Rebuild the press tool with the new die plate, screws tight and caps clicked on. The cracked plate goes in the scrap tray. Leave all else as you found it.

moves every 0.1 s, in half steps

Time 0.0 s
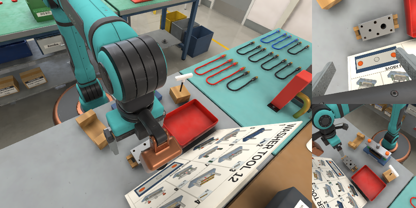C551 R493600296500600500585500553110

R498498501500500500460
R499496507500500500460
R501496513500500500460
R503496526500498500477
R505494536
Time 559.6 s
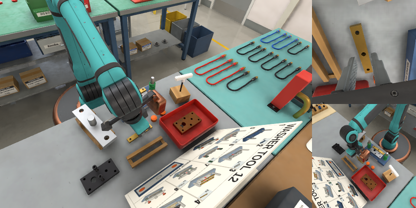C551 R493640326518597515436500577027

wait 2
R498502501
R498506501
R498510501
R498510501
R497508502
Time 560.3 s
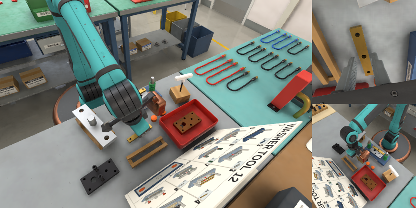C551 R493641326518597515436500577027

R498508504
R499506503
R499506503
R500504500
R498504501
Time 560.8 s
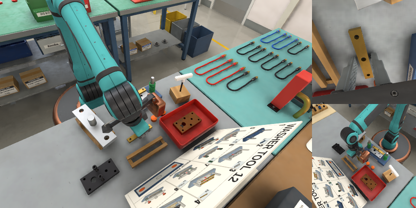C551 R493643326518597515436500577027

R498504501
hold
R499502503
R501502502
hold
R498498501
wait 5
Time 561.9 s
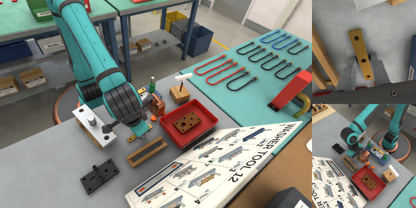C551 R492644326518597515436500577027

R501498502500500500473
hold
R501496502
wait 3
R498494501
R498490501
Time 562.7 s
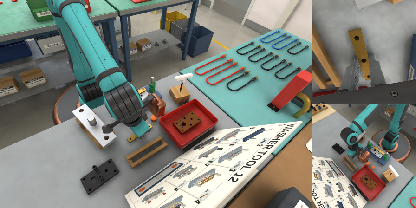C551 R493644326518597515436500577018

R498486501
R499482503
R499478503
R498472501
R498470501
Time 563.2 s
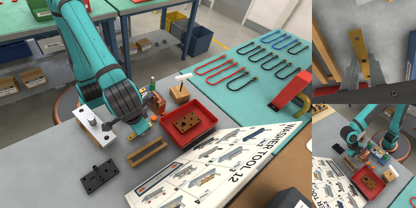C551 R493640326518597515436500577018

R498470501
R498472501
R498472501
R498474501
R498476501
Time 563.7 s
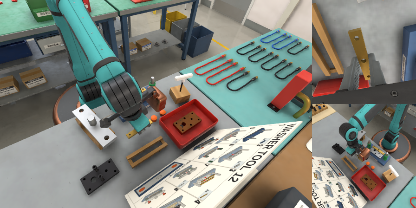C551 R493635326518597515436500577018

R498482501
R500486500
R501490502
hold
hold
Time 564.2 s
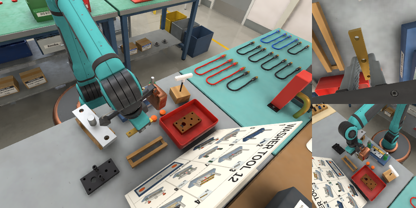C551 R493633326518597515436500577018

hold
R499496505
R501494511
R505490520
R507486528
R510484538
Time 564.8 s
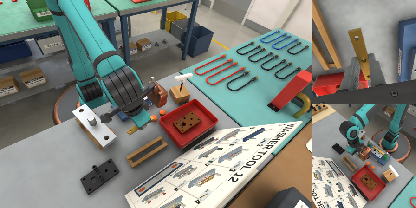C551 R494632329517597515436500577018

R514482545
R517480555
R519478561
R520476567
R518474568
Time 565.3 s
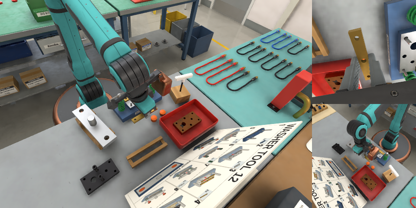C551 R497628339517597515436500577018

R508478567
R495482565
R478486563
R467492560
R462494554
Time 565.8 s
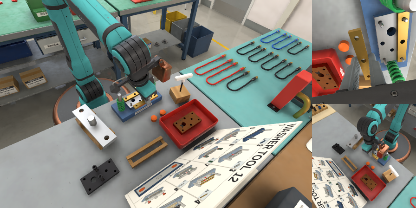C551 R496625353518597515436500577018

R462498547
R470504536
R479510524
R489516513
R496514505
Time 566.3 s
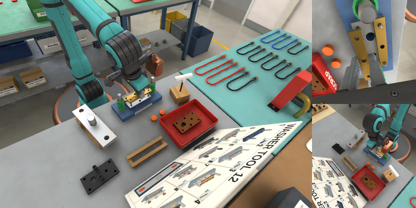C551 R491627360518597515436500577018

R498508501
R498502501
hold
hold
hold
R498500501
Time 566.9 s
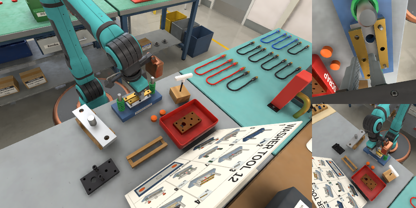C551 R490628360518597515436500577018

R499502503
hold
R501502502
R500502500
R500504500
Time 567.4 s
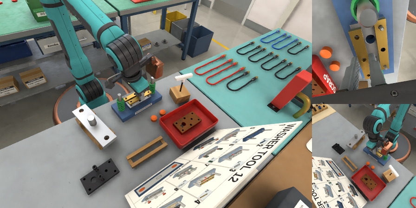C551 R491629360518597515436500577018

R498504501
hold
R498502501
R498502501
R498504501
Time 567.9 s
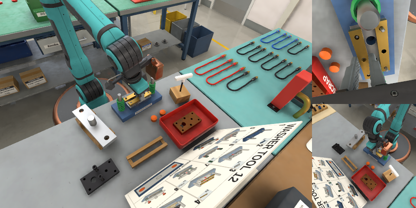C551 R491630360518597515436500577018

R499504503
R499506503
R499506503
R498506501
R498506501
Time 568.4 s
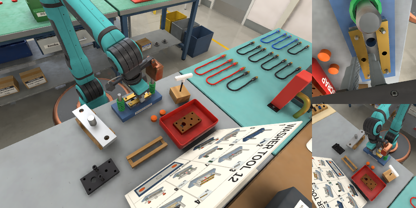C551 R491632360518597515436500577018

R498506501
R498504501
R498504501
R498504501
R498504501
R498506501
R498498501
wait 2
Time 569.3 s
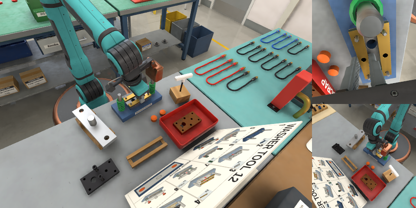C551 R491633360518597515436500577018

hold
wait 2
R499498503500500500515
R499498503499500498508
hold
hold
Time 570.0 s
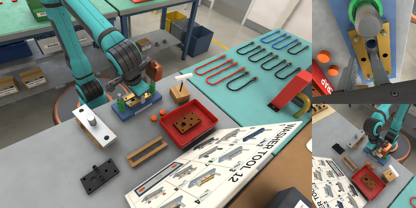C551 R491633360518597514436501577026

R498498501500500500500
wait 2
R498490501
R498480501
R498464501
R502454499500500500540
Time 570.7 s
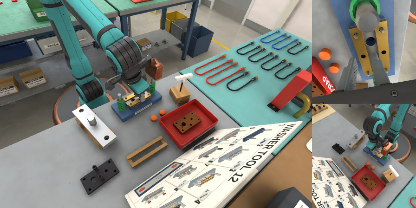C551 R490631360518597515436500577026

R509448488498500501540
R520450475499500503540
R538462453498500504523
R549476437498500504500
R556486424496500505500
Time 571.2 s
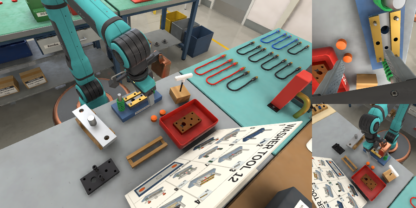C551 R497622352516598513436500577074

R548490419496500505500
R522492418496500505500
R494496416
R464498417
R447500415
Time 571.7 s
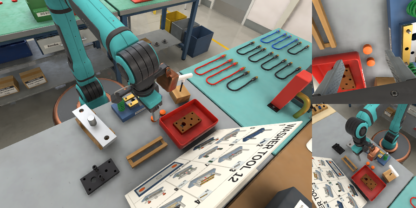C551 R499621334514598512436500577074

R438500416
R435500415
R435500415
R435502415
R435502415
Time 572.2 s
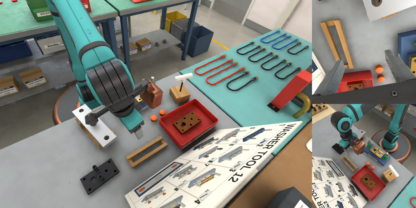C551 R486622316514598512436500577074

R435502415
R435500418
R435498418
R436500417
R436502417
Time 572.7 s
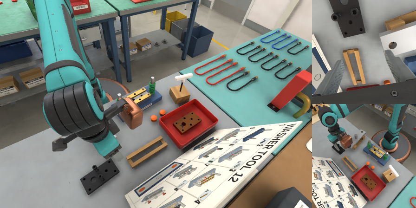C551 R472622299514598512436500577074

R438508420
R444516430
R459534448
R474552466
R488562484
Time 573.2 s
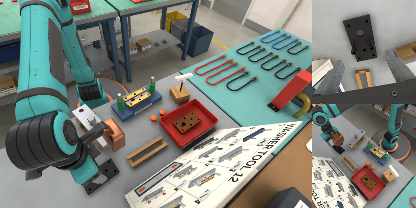C551 R463629286514598512436500577074

R495560496
R499546503
R499532503
R501516502
hold
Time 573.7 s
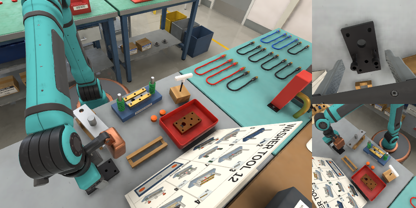C551 R463637285514598511436500577074

hold
hold
R499498503500500500494
R500502504
R501506506
R501510506
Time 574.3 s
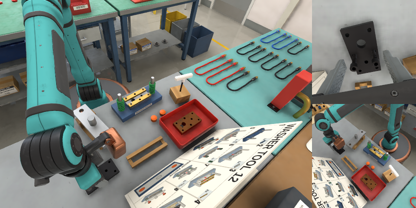C551 R463638286514598512436500577068

R500512504
R499512503
R499512503
R499512503
R499510503
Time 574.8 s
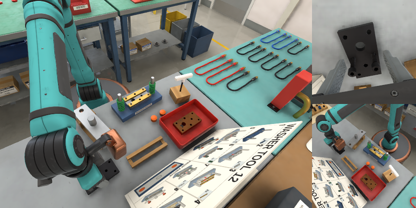C551 R463641286514598512436500577068

R501510502
R501508502
R501508502
R499506503
R498504501
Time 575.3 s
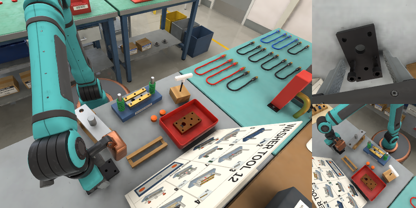C551 R463643286514598512436500577068

R498502501
R500502500
hold
R501500502
hold
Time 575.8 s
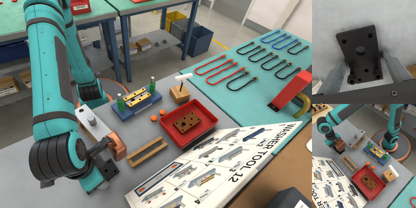C551 R463644286514598512436500577068

R499498503
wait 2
R499498503500500500460
R501498502500500500460
R501498502500500500460
R501498502500500500490
R499498503500500500490
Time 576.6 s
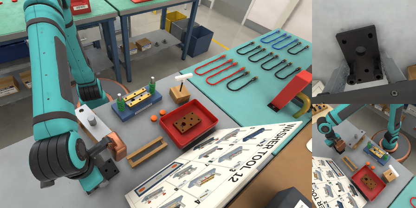C551 R463644286514598512436500577056

R499498503500500500490
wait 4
R501494502
R501490502
R501486502
R499480503
R499478503
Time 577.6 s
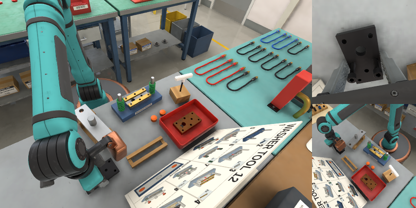C551 R463643286513598512436500577056

R499476503
R498474501
R498474501
R498474501
R499476503
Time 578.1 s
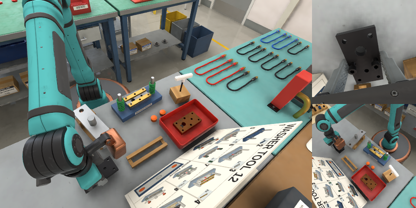C551 R463639286513598512436500577056

R501476502
R499476503
R501476502
R499476503
R501476502
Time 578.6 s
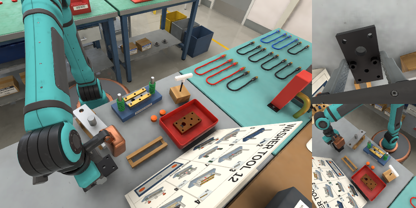C551 R463635286513598512436500577056

R500478500
R500480500
R499484503
R499488503
hold
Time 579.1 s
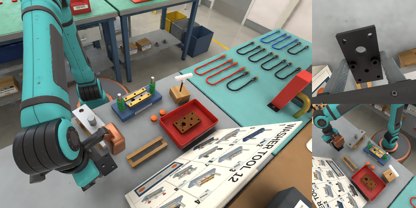C551 R463632286513598512436500577056

hold
hold
R502490503
R504486507
R509478511
R512470514
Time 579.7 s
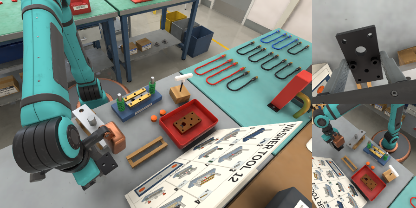C551 R463631287513598512436500577056

R518462515
R523456519
R528454528
R531456535
R536464546
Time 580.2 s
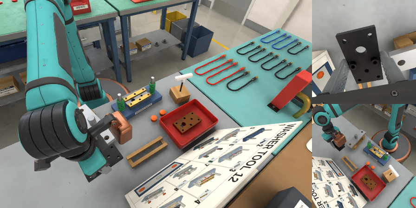C551 R468623291513598512436500577056

R539474556
R541484564
R544490569
R544492569
R545494571
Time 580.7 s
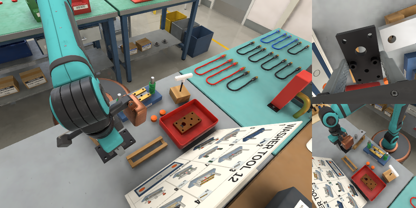C551 R477620304513598511436500577056

R545494571
R545494571
R545494571
R544494569
R543492568
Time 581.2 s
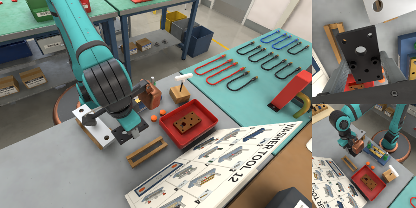C551 R486620318513598511436500577056

R541494569
R541494569
R542492570
R542492570
R541494569
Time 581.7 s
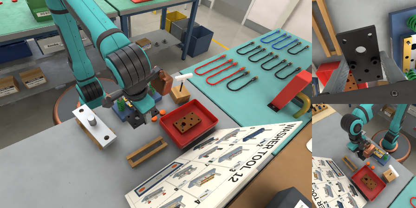C551 R496620332513598511436500577056

R534494568
R525494568
R509494568
R492496567
R475494565
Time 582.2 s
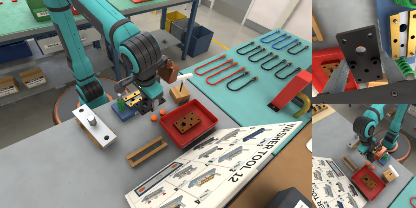C551 R500620346513598511436500577056

R460494564
R454494561
R450496558
R455494554
R460496546
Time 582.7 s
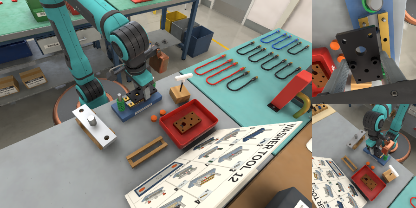C551 R493620357514598512436500577056

R470500536
R477506525
R487510514
R495510507
R498506504
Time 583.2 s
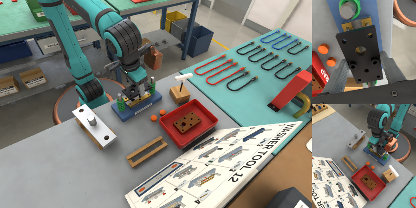C551 R488622363513598512436500577056

hold
hold
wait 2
R497496499
R495498499
hold
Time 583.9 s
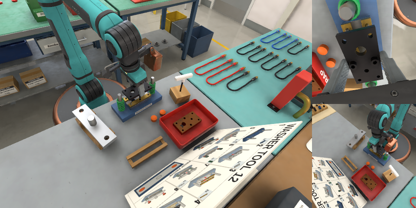C551 R487623363513598512436500577056

R496500500
R498500501
R498500501
R498500501
R498500501
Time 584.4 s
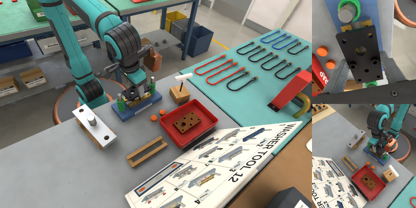C551 R487624363513598512436500577056

R498502501
R500504500
R500504500
R498504501
R498504501
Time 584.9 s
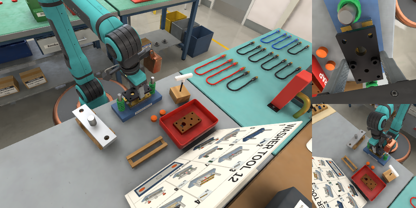C551 R487625363513598512436500577056

R498504501
R498504501
R498504501
R498504501
R498504501
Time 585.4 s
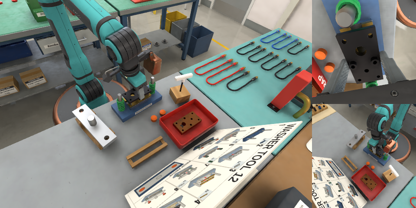C551 R487627363513598512436500577056

R499502503
R499500503
hold
R498496501
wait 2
R498496501
R498498501
